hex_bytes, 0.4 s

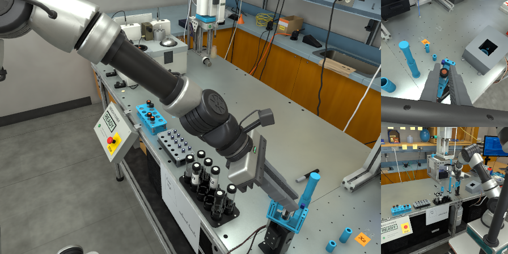R 225 473 380, 71 68 -19, -27 2 -96, 18. Camera 667, 1 60 80, 100 -2 0

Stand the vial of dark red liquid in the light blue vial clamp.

8008008008008097FDBD8
